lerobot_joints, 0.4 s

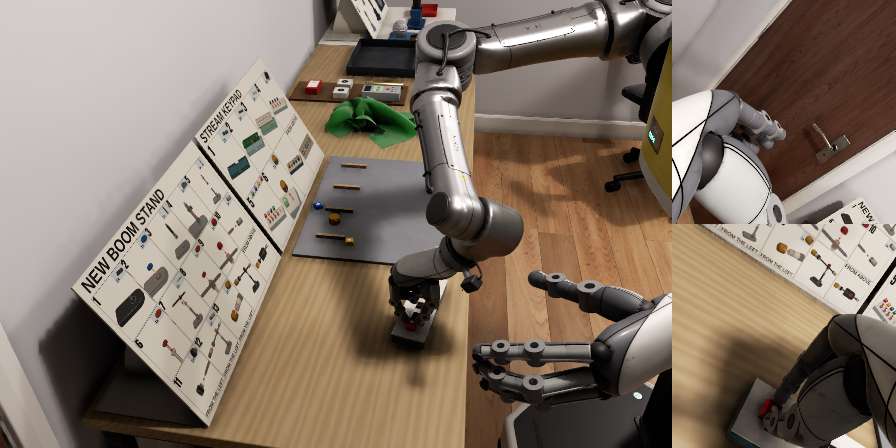R joints 88 9 -93 89 -127 88 -58, 517 118 46, 0 0 -100, 95 -31 0, 1, tips 16 38 134, 17 64 136, 7 47 74, -11 44 66. L joints -12 42 58 136 -117 70 -87, 439 466 388, 84 -51 -20, -50 -86 10, 104, tips 9 10 133, 25 -112 135, 6 -113 135, -11 -113 131. Torso joints 691. Base. Camera 558 898 794, 9 -81 -58, -100 -8 -3
{"right_j1.pos": 88.1, "right_j2.pos": 9.5, "right_j3.pos": -93.4, "right_j4.pos": 88.9, "right_j5.pos": -127.1, "right_j6.pos": 87.8, "right_j7.pos": -58.1, "right_grip.pos": 1, "right_thumb_x.pos": 16.4, "right_thumb_y.pos": 37.8, "right_thumb_z.pos": 134.4, "right_index_x.pos": 17.3, "right_index_y.pos": 63.6, "right_index_z.pos": 135.5, "right_middle_x.pos": 6.9, "right_middle_y.pos": 47.2, "right_middle_z.pos": 74.4, "right_ring_x.pos": -10.9, "right_ring_y.pos": 44.4, "right_ring_z.pos": 65.8, "left_j1.pos": -11.9, "left_j2.pos": 42.4, "left_j3.pos": 58.4, "left_j4.pos": 136.0, "left_j5.pos": -117.0, "left_j6.pos": 70.0, "left_j7.pos": -87.3, "left_grip.pos": 100, "left_thumb_x.pos": 8.8, "left_thumb_y.pos": 9.9, "left_thumb_z.pos": 133.1, "left_index_x.pos": 24.9, "left_index_y.pos": -112.4, "left_index_z.pos": 134.9, "left_middle_x.pos": 6.5, "left_middle_y.pos": -112.6, "left_middle_z.pos": 135.3, "left_ring_x.pos": -11.4, "left_ring_y.pos": -113.2, "left_ring_z.pos": 131.3, "t1.pos": 691.2, "forward.pos": 0.0, "left.pos": 0.0, "turn_left.pos": 0.0}

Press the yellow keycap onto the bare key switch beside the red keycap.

{"right_j1.pos": 88.6, "right_j2.pos": 17.7, "right_j3.pos": -91.8, "right_j4.pos": 98.3, "right_j5.pos": -130.3, "right_j6.pos": 84.5, "right_j7.pos": -56.0, "right_grip.pos": 7, "right_thumb_x.pos": 15.8, "right_thumb_y.pos": 32.2, "right_thumb_z.pos": 134.5, "right_index_x.pos": 16.4, "right_index_y.pos": 69.2, "right_index_z.pos": 135.6, "right_middle_x.pos": 6.9, "right_middle_y.pos": 46.7, "right_middle_z.pos": 76.8, "right_ring_x.pos": -10.9, "right_ring_y.pos": 43.5, "right_ring_z.pos": 69.3, "left_j1.pos": -11.9, "left_j2.pos": 42.4, "left_j3.pos": 58.4, "left_j4.pos": 136.1, "left_j5.pos": -117.1, "left_j6.pos": 70.1, "left_j7.pos": -87.1, "left_grip.pos": 100, "left_thumb_x.pos": 8.8, "left_thumb_y.pos": 9.9, "left_thumb_z.pos": 133.1, "left_index_x.pos": 24.9, "left_index_y.pos": -112.5, "left_index_z.pos": 134.8, "left_middle_x.pos": 6.5, "left_middle_y.pos": -112.5, "left_middle_z.pos": 135.3, "left_ring_x.pos": -11.4, "left_ring_y.pos": -113.2, "left_ring_z.pos": 131.3, "t1.pos": 691.3, "forward.pos": -0.1, "left.pos": 0.1, "turn_left.pos": 0.0}
